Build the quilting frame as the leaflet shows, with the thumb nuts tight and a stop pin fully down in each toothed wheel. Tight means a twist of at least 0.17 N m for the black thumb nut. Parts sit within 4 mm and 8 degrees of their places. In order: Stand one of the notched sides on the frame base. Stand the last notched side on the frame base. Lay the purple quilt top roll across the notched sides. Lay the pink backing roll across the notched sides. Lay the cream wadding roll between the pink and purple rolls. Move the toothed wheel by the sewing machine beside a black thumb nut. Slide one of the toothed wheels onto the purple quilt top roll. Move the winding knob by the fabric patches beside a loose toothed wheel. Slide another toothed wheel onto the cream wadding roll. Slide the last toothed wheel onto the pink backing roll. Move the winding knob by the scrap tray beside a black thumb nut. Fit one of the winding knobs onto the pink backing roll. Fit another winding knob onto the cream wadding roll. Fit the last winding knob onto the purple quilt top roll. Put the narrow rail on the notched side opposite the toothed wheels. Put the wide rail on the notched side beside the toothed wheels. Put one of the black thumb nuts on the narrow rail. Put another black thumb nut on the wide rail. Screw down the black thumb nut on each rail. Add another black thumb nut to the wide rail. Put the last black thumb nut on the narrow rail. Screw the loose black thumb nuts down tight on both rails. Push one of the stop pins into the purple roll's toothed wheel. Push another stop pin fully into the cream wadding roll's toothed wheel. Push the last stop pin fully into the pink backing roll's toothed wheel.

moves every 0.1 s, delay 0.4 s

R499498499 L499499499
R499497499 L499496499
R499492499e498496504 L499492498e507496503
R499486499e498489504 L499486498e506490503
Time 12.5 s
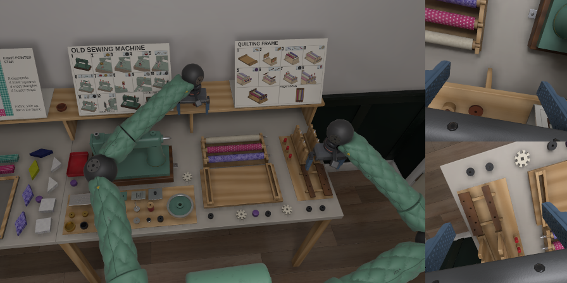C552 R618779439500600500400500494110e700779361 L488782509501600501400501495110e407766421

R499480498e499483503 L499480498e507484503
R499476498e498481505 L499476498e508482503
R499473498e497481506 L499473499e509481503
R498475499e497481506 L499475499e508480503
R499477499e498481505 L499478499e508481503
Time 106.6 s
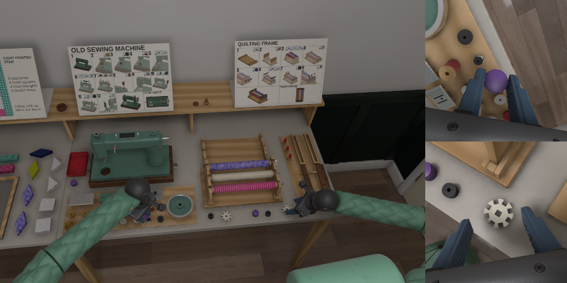C552 R597836425462587531564501577062e738782371 L444821402500600501446501416028e376748298

R496511502
R498506501
R501502500
hold
R501499499500500500460
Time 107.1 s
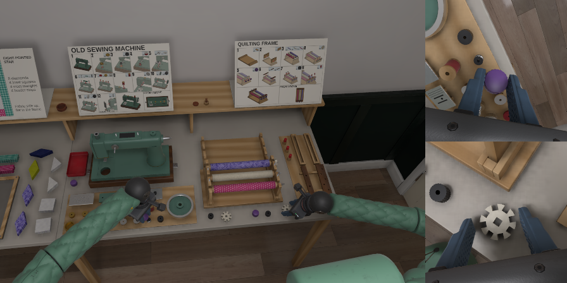C552 R594846427462587532563500577056e735786372 L444821402500600501446501416028e376748298

R501498499500500500460
R501499499500500500460
R501499500500500500490
R501499500500500500490
R501499499500500501490
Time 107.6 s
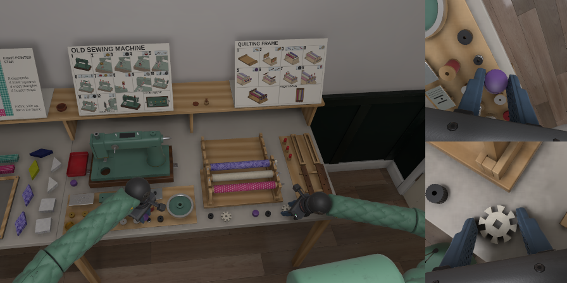C552 R594847427462587532563500577044e735787372 L444821402500600501446501416028e376748298

hold
hold
hold
hold
hold
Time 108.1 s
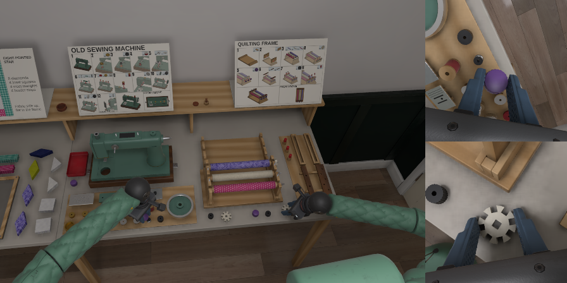C552 R594847427461587532563500577044e735787372 L444821402500600501446501416028e376748298

R501490499499502501500 L511500501501503500500
R502482498497503502500 L524503504501506500500e503500524
R504483498493506504500 L538505507500509501500e506504538
R506488499490510507500 L547506509500511501500e509509546
R507490500488511508500 L553509509500513500500e511511549
R507490500488511508500 L553508508500514499500e514510550
R506490501488511509500 L553508508500514500500e516509552
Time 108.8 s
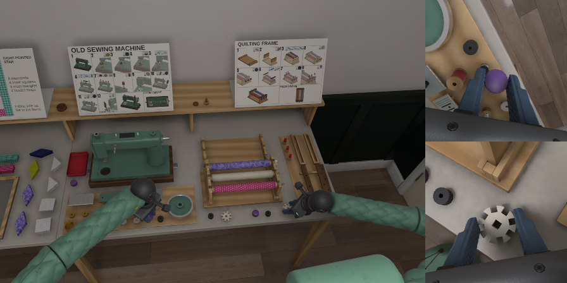C552 R594843427460587530566504575044e736786372 L451823404500600502441502419028e377748301

R505491502488511509500 L554509508500514500500
R504492503488511509500 L554510508500514500500
R504493505488512508500 L554512508500513500500
R504493506488512508500 L554511508501513499500e528511552
R504493506488511509500 L555511507500514499500
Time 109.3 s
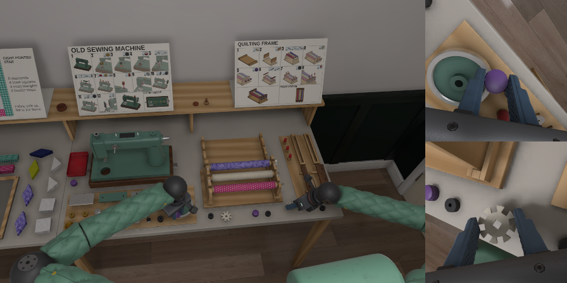C552 R597838427454586521577527558044e739783369 L475827408500600502425501434028e383752326

R504493507488511509500 L554510506500514500500
R504493508488511509500 L552511505500514500500
R504493510487512508500 L552511504501514499500
R503494510487512508500 L551511504501513499500
R502493511488511508500 L551510506500513500500e541510543
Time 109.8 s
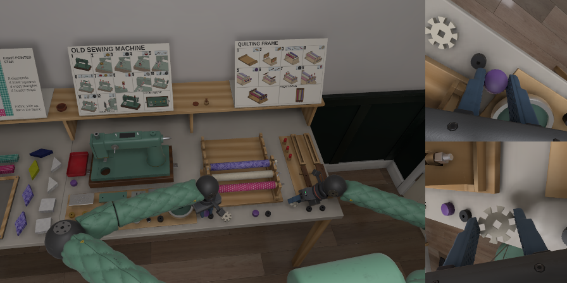C552 R599834431443581511580552530044e741782365 L507834414500600501409501458028e396758353

R501493511488511509500e497502503 L547509507500512500500
R500494512488512508500 L535506505501509500500
R499493512488512508500 L523504502501507499500
R498492511488511508500 L510502500
R498491511488511509500 L502500499
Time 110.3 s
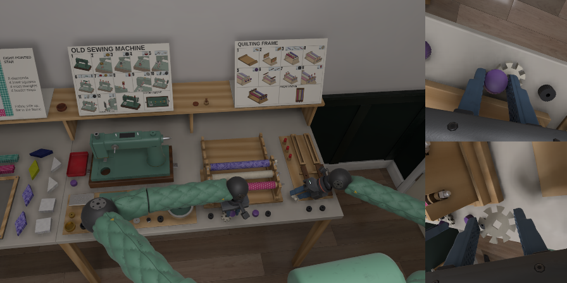C552 R601831437432574506574568499044e743782363 L535841417500600501402501482028e416765377

R498491511488512509500 L499499499500500500500
R498492512488512508500
R498492513488512508500
R497492513488512509500
R496492512488511509500
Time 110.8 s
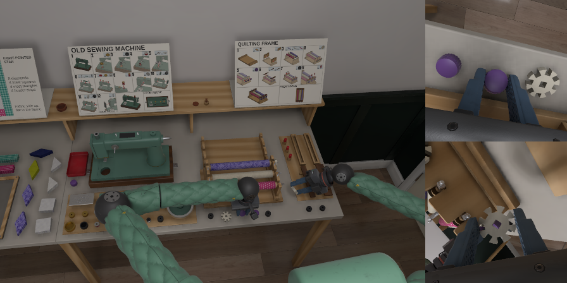C552 R601828445423563506559574467044e742783363 L544843419501600502401501490028e424767384

R495491512488511508500
R495490511488511508500
R494489510488512508500
R494489510488512508500
R495488509489511508500
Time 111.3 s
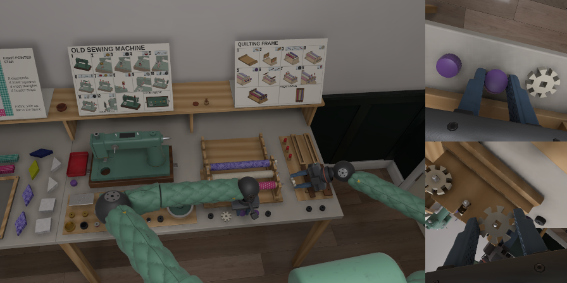C552 R600824452415552510537571439044e741786363 L544843419501600502401501490028e424767385

R496490506492508506500
R496493504494505504500
R497496502497503502500
hold
hold
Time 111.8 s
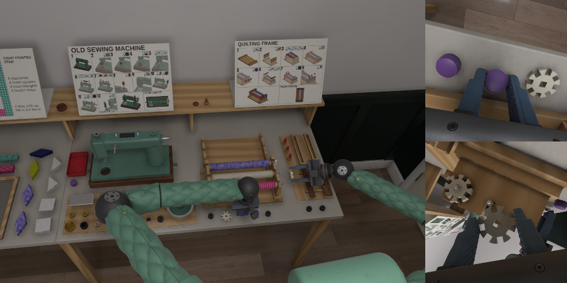C552 R597819458411543517513559420044e740787364 L544843419501600502401501490028e424767385

hold
hold
R498498498 L498499499
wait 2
R499498499
hold
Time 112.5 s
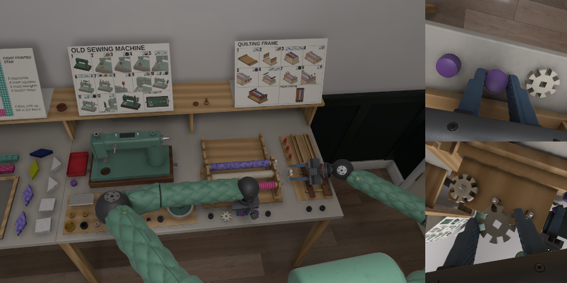C552 R597818459411541519508556417044e740787365 L544843419501600502401501490028e424767385

hold
R497503502 L499504500
R495508505499500500500 L498509500
R493511508 L499510501
R493511509499500499500 L499509501
R495510507 L500507500
R495509506 L500508500501500500515
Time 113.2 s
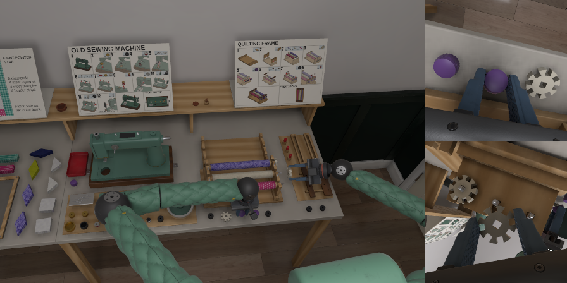C552 R596819460411541519508556417044e740787365 L543845419501600502401501490028e424768384

R495506503 L500508500500500500511
R495501501
R494498498500500500500
R493497497
R492498497
